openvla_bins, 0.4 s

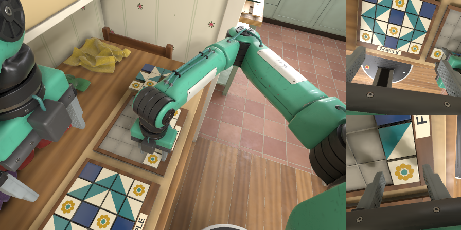R -57 112 590, -8 62 78, 94 30 -14, 57. L -174 57 294, -9 62 78, 25 -74 62, 110. Base. Camera 1435, 9 -62 -78

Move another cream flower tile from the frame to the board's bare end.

127 134 128 128 128 128 132 128 128 128 128 128 128 255 128 128 128
